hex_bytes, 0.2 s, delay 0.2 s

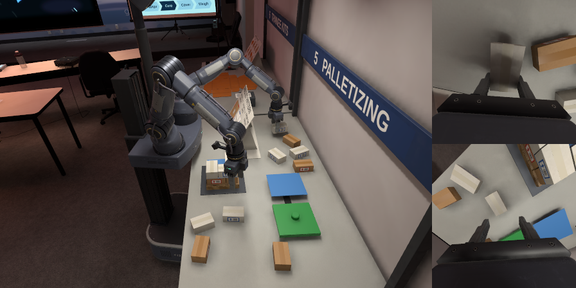R 30 728 792, 0 100 0, 48 0 88, 66. L 300 863 1392, 0 100 0, 19 0 -98, 54. Base. Camera 919, -4 57 82, 100 7 0

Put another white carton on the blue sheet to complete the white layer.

80080080080080080066E7759717287FD80963D9A1800800800
